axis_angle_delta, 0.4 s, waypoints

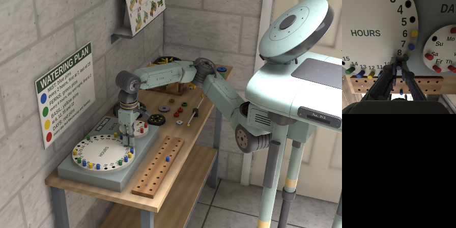R 649 184 87, 0 0 -100, 25 -97 0, 10. Base. Camera -244 1309 1045, 46 -73 -51, -84 -54 2

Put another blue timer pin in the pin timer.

position: 0.0 0.0 -0.5; rotation: 0.33 0.84 -0.43 0.1; gripper: 0.0
base: 0.0 0.0 0.0
